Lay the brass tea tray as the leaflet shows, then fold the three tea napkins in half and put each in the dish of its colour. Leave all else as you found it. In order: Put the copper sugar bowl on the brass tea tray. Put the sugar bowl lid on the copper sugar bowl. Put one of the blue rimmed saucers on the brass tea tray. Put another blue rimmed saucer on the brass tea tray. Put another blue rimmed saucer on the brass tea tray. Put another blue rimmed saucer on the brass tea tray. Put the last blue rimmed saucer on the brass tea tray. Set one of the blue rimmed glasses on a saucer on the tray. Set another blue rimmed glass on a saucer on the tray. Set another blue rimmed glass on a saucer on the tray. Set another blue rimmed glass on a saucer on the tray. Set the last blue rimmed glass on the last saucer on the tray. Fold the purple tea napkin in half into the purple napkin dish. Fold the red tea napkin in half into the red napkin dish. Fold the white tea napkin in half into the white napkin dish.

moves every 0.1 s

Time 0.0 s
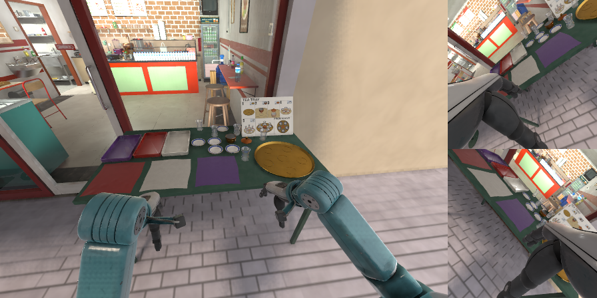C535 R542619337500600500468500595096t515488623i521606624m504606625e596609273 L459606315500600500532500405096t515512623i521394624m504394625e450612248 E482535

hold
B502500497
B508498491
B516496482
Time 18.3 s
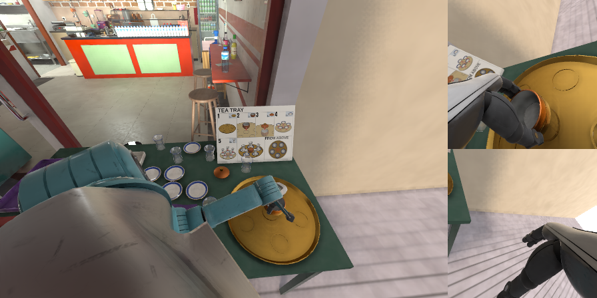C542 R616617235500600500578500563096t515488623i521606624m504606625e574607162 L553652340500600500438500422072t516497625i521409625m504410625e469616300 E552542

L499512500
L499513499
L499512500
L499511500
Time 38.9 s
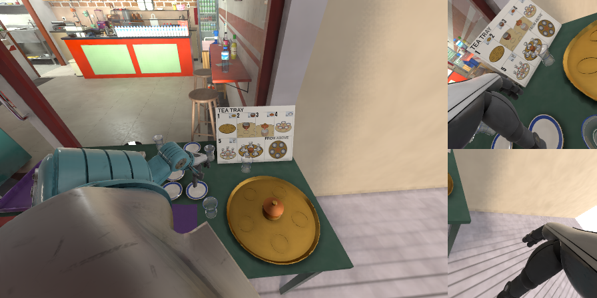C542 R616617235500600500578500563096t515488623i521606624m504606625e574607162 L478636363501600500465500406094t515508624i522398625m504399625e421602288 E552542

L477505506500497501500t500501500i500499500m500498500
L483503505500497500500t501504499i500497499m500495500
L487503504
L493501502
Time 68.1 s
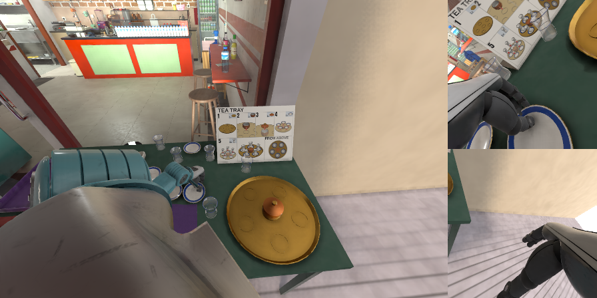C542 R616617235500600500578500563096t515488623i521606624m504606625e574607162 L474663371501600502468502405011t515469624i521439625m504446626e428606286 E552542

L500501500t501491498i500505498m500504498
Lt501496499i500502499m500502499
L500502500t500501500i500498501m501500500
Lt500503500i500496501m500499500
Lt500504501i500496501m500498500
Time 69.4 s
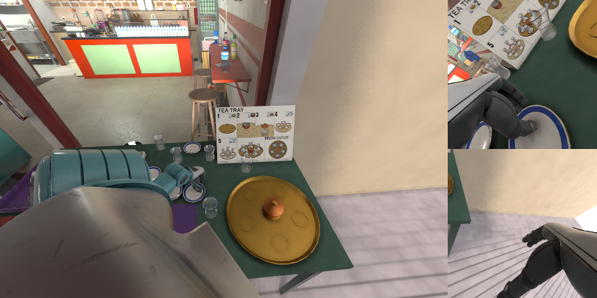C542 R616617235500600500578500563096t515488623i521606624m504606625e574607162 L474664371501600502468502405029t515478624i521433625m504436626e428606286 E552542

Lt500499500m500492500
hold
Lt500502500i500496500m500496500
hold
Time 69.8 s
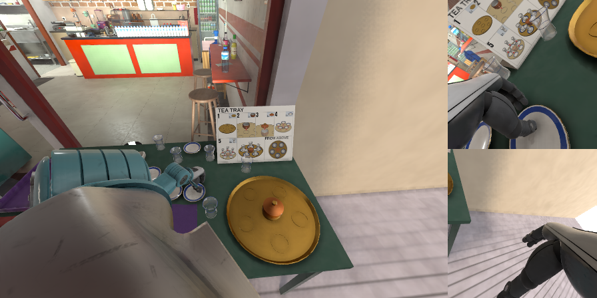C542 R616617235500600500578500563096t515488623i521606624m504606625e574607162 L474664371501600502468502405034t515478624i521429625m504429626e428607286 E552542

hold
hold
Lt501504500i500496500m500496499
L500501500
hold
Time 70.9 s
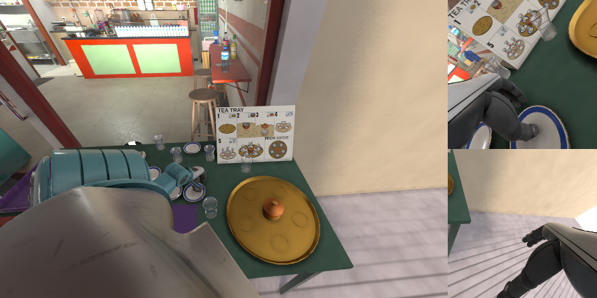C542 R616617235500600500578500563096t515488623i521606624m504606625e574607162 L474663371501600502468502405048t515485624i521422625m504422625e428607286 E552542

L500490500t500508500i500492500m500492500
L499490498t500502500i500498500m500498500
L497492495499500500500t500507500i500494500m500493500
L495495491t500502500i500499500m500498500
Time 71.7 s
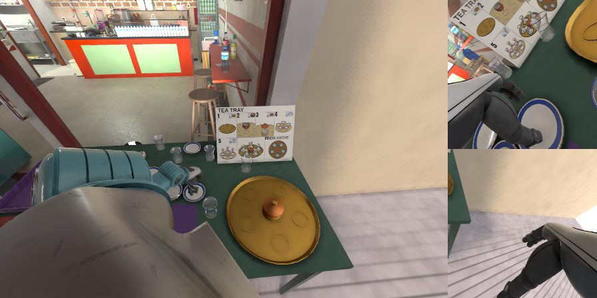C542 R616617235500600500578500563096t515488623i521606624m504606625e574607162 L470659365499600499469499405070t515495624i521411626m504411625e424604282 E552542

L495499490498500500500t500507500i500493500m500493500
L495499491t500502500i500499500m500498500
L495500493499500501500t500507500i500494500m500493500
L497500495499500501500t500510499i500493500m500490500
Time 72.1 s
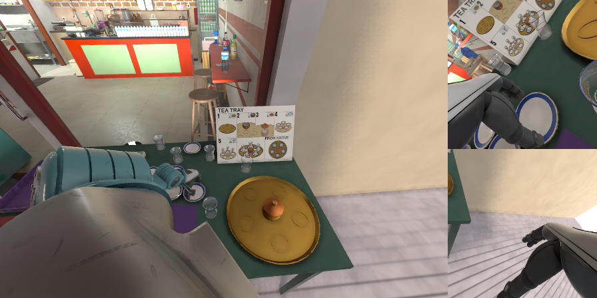C542 R616617235500600500578500563096t515488623i521606624m504606625e574607162 L468658361499600497468497405081t515501624i521405626m504405625e422603279 E552542

L498500497t500515497i500485497m500485499
Lt500517495i500483494m500483496
Lt500515494i500484493m500485494
Li500490495
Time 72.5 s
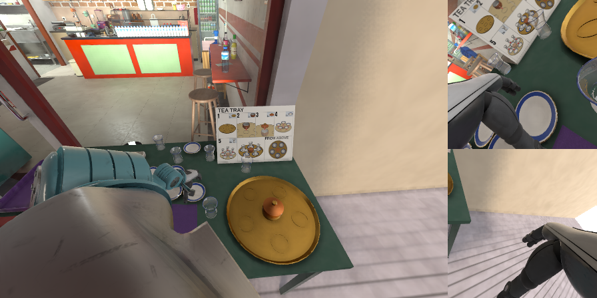C542 R616617235500600500578500563096t515488623i521606624m504606625e574607162 L468658361499600497469496405096t515520619i521386620m504386621e422602279 E552542

hold
hold
L500502500
L500505500
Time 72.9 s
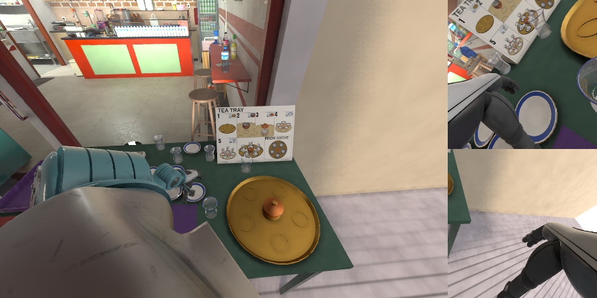C542 R616617235500600500578500563096t515488623i521606624m504606625e574607162 L468659361499600496469496405096t515522618i521384618m504383619e422602279 E552542

L500508500
L500509500
L500510500
L500510499
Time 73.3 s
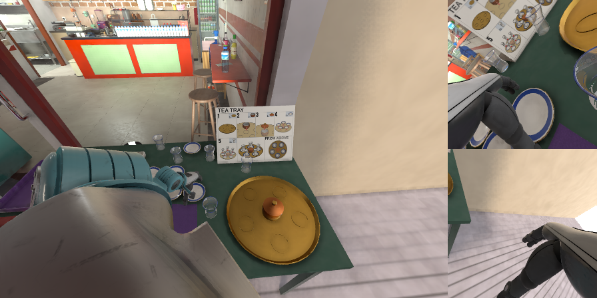C542 R616617235500600500578500563096t515488623i521606624m504606625e574607162 L468663361499600496469496405096t515522618i521384618m504383619e423603279 E552542

L501509500
L500508500
L500506500
L500505500
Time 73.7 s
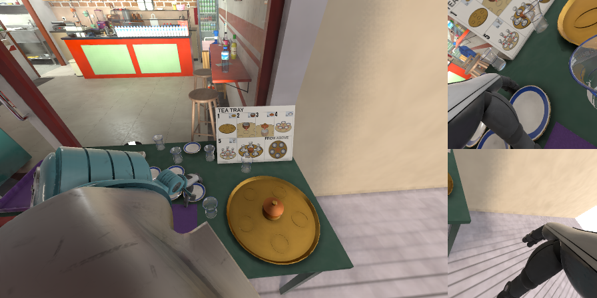C542 R616617235500600500578500563096t515488623i521606624m504606625e574607162 L468666361499600496469496405096t515522618i521384618m504383619e424604278 E552542

L500503500
hold
hold
Lt500495503i500506504m500504503
Li500507504m500505503
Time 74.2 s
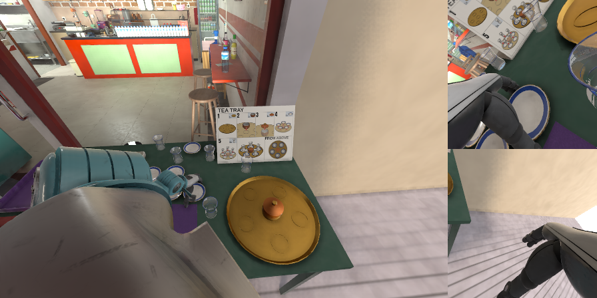C542 R616617235500600500578500563096t515488623i521606624m504606625e574607162 L468666361499600496469496405096t515521619i521386620m504385620e424604278 E552542

Li500508504m500505503
Lt500493503i500509504m500505503
Lt500494503i500502501m500505503
Lm500505502
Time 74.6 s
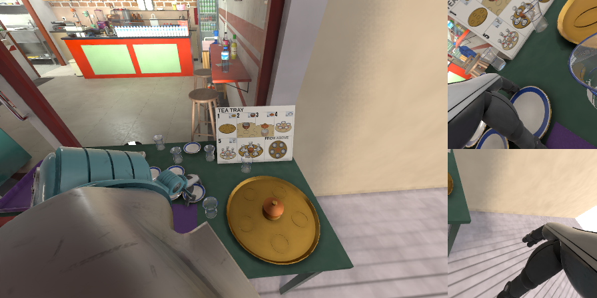C542 R616617235500600500578500563096t515488623i521606624m504606625e574607162 L468666361499600497469497405096t515514622i521392623m504390624e424604278 E552542

Lt500496502m500506502
Lt500495502m500506501
hold
hold
Lt501500500m500506501
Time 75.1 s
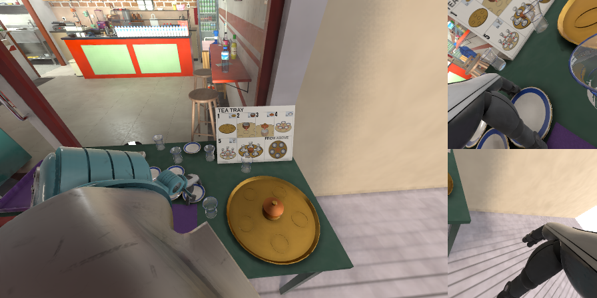C542 R616617235500600500578500563096t515488623i521606624m504606625e574607162 L468666361499600497468497405096t515510624i521394624m504395625e424604278 E552542

hold
Lm500506500
hold
Lm500505500
Lt499500500m500506500
Lt499496501i500502501m500502501
Lt499492502i500505502m500503501
Lt500491502m500502501
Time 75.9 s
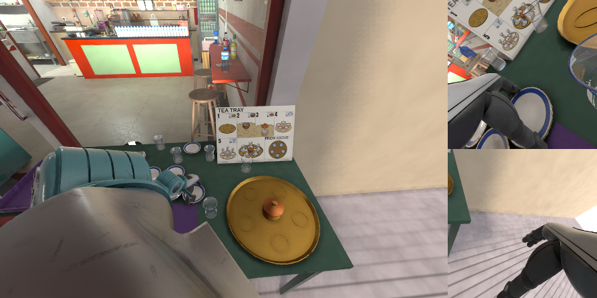C542 R616617235500600500578500563096t515488623i521606624m504606625e574607162 L468666361499600497469497405096t515509624i521395625m504400625e424604278 E552542

hold
L500502500
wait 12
L500501500
L500500500
hold
L500499501
Lt501494501m500504500
hold
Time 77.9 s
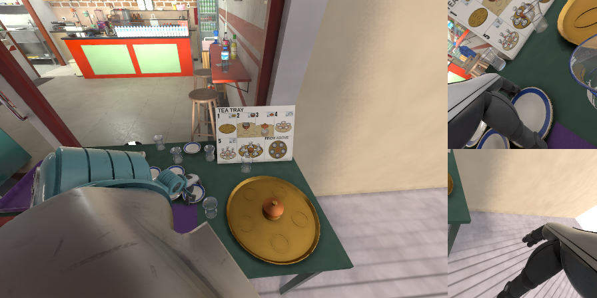C542 R616617235500600500578500563096t515488623i521606624m504606625e574607162 L468666361499600497469496405096t515508624i521395625m504400625e424604278 E552542

hold
hold
L500499500
L500498500
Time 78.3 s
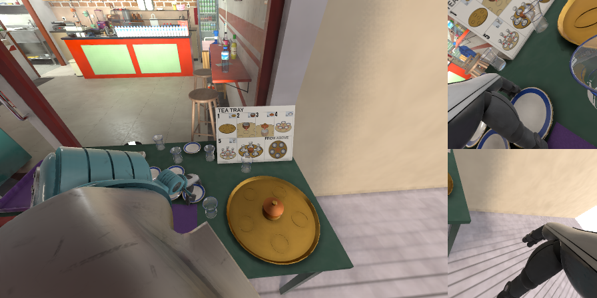C542 R616617235500600500578500563096t515488623i521606624m504606625e574607162 L468666361499600496469496405095t516508624i521396625m504401625e424604278 E552542

L500497500
L500496500
L500495500
L500496500
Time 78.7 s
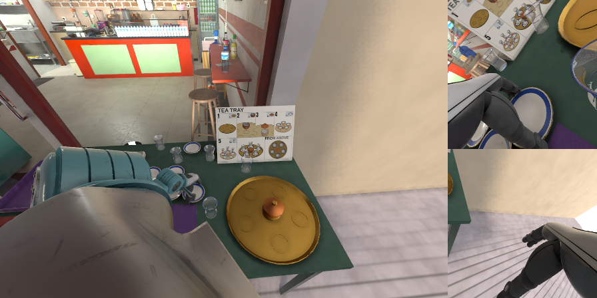C542 R616617235500600500578500563096t515488623i521606624m504606625e574607162 L468664361499600496469496405095t516508624i521396625m504401625e423604278 E552542

L500497500
hold
hold
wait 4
Lt499494502i500503501
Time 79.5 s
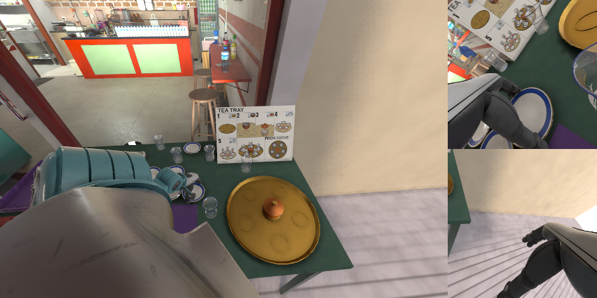C542 R616617235500600500578500563096t515488623i521606624m504606625e574607162 L468664361499600496469496405095t516508624i521396625m504401625e423604278 E552542

hold
hold
hold
hold
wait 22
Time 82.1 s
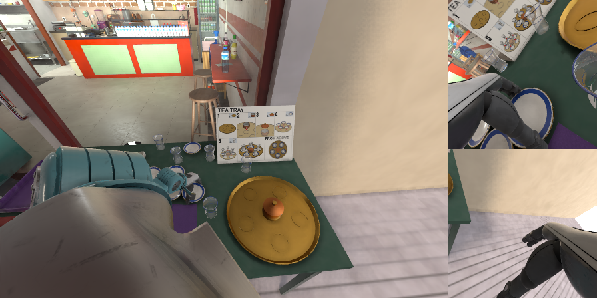C542 R616617235500600500578500563096t515488623i521606624m504606625e574607162 L468664361499600496469496405095t516509624i521396625m504401625e423604278 E552542

L500497500
L500495500
L501493500
L502491500e496497503
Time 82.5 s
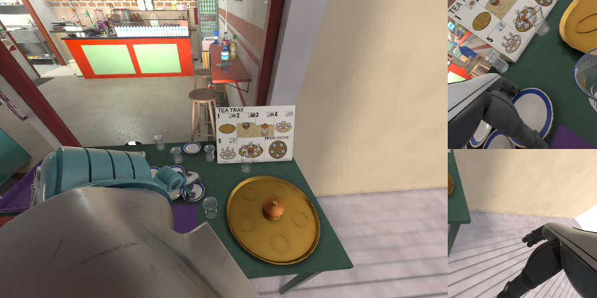C542 R616617235500600500578500563096t515488623i521606624m504606625e574607162 L468661361499600496469496405095t516509624i521396625m504401625e423603279 E552542

L506491502500501500500
L510494503500502500500
L515496504500502499500
L517497505500503499500
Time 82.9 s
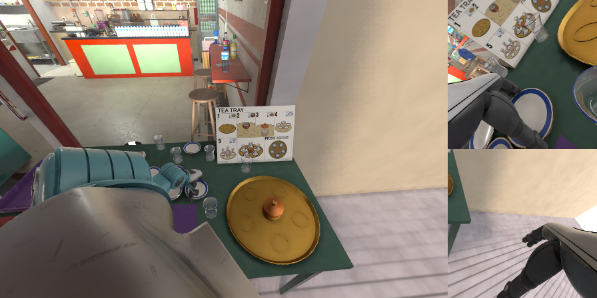C542 R616617235500600500578500563096t515488623i521606624m504606625e574607162 L473659362499600497466497406095t516509624i521396625m504401625e423603281 E552542

L519499506499503499500
L521500506499503499500
L523499507500504499500
L525499507500504499500
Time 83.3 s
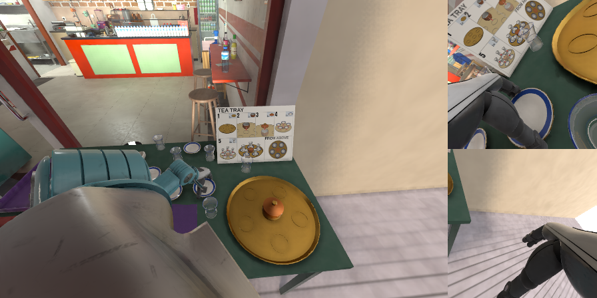C542 R616617235500600500578500563096t515488623i521606624m504606625e574607162 L482659365500600496461496408095t516509624i521396625m504401625e427606287 E552542

L526499507500504499500
L527500507500505499500
L528500506500505499500
L528500505499505499500
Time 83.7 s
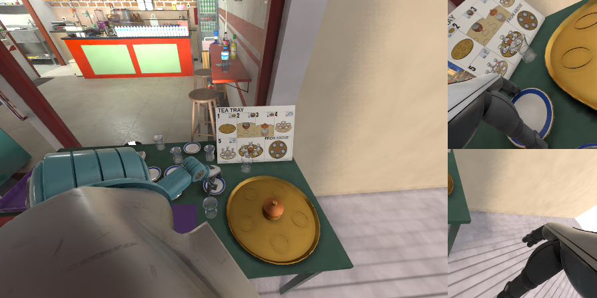C542 R616617235500600500578500563096t515488623i521606624m504606625e574607162 L493659368501600495455496411095t516509624i521396625m504401625e433608293 E552542

L528500502499504499500
L528500500500504499500
L529499498500504499500
L529499497500505499500
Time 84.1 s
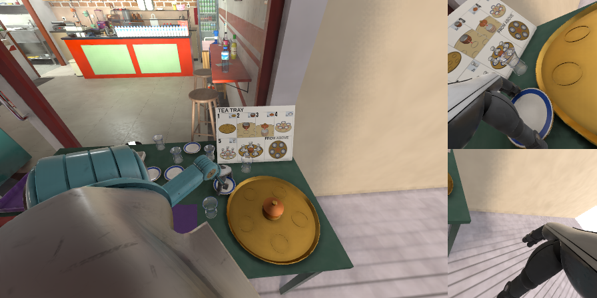C542 R616617235500600500578500563096t515488623i521606624m504606625e574607162 L505659368502600495450496414095t516509624i521396625m504401625e439610298 E552542

L528500495499504499500
L528500494499504499500
L527499494499504499500
L526500494500504499500
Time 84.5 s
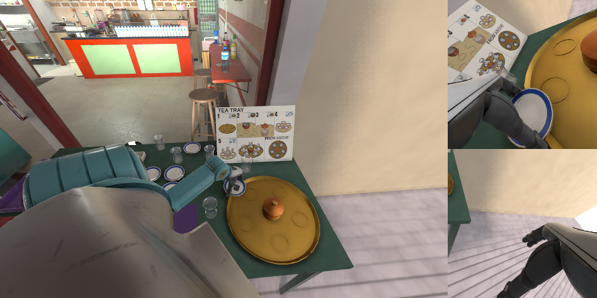C542 R616617235500600500578500563096t515488623i521606624m504606625e574607162 L516659366503600493445496417095t516509624i521396625m504401625e446612301 E552542

L524500494500504499500
L523500494500503499500
L520500495499503499500
L518500496499503499500
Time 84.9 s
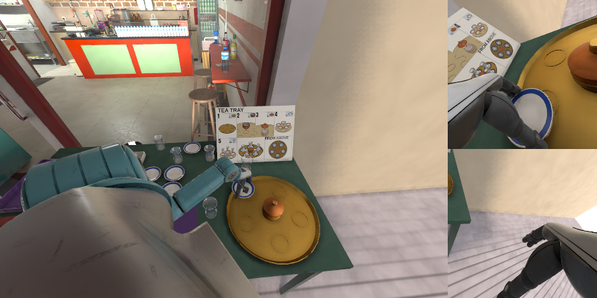C542 R616617235500600500578500563096t515488623i521606624m504606625e574607162 L526659364503600493441496419095t516509624i521396625m504401625e452613302 E552542

L516499496
L514500496500502500500
L512500497500502500500
L510501498
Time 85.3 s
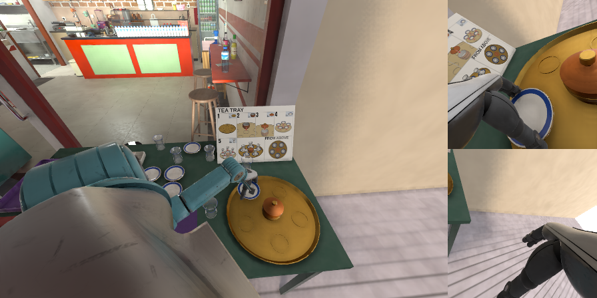C542 R616617235500600500578500563096t515488623i521606624m504606625e574607162 L531659362503600492439496421095t516509624i521396625m504401625e456614303 E552542

L506503499
L503504500
hold
L501500500500501500500
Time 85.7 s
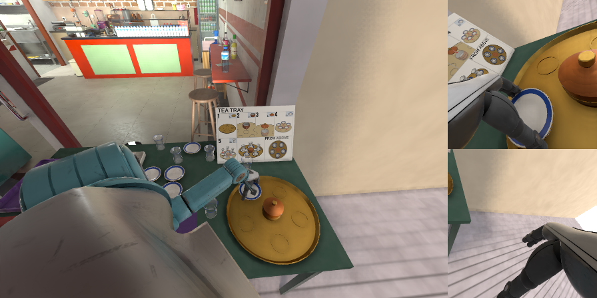C542 R616617235500600500578500563096t515488623i521606624m504606625e574607162 L533660362503600492439496421095t516509624i521396625m504401625e458614303 E552542

hold
L500500500
hold
L500501500
L500503500
L501505499
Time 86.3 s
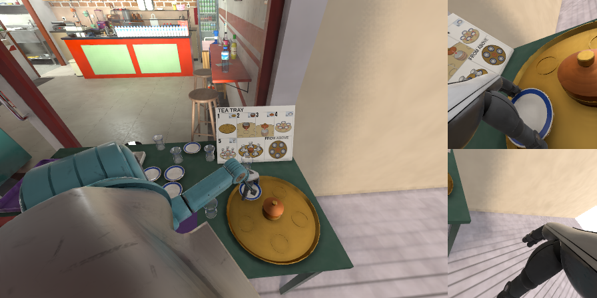C542 R616617235500600500578500563096t515488623i521606624m504606625e574607162 L533661362503600492438496422095t516509624i521396625m504401625e458614303 E552542

L501505499
L500505499
L500505500
L500506500
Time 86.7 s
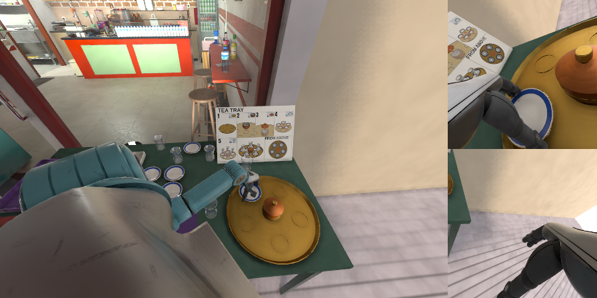C542 R616617235500600500578500563096t515488623i521606624m504606625e574607162 L533663362503600492438496422095t516509624i521396625m504401625e458614303 E552542

L500505500
L500503500
L500502500
L500502500
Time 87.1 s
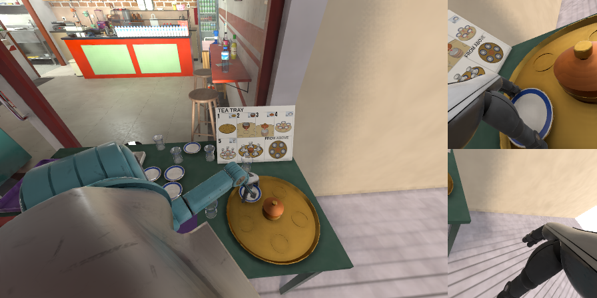C542 R616617235500600500578500563096t515488623i521606624m504606625e574607162 L533665362503600492438496422095t516509624i521396625m504401625e459614303 E552542

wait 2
Lt500497501i500501500m500501500
Lt500499500i500499500m500500501
Lt500501500m500499500
Lt500501499i500498499m500498500
Lt500502499i500498499m500497500
Lt500503499i500497498m500496500
